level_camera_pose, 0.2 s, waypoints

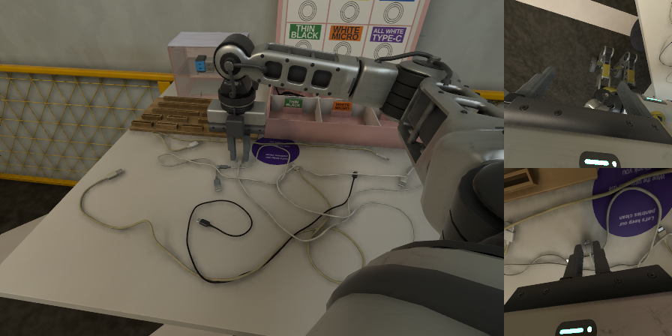R -28 340 423, 0 100 0, 99 0 -11, 18. L -377 -50 -146, 0 100 0, 77 0 64, 110. Base. Head -40 42. Camera 363, 0 67 74, 100 0 0
R493585356500600500599500489018 L406488213500600500577500564110 B500500500 E500500

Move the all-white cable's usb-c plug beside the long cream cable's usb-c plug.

R493587356500600500599500489018
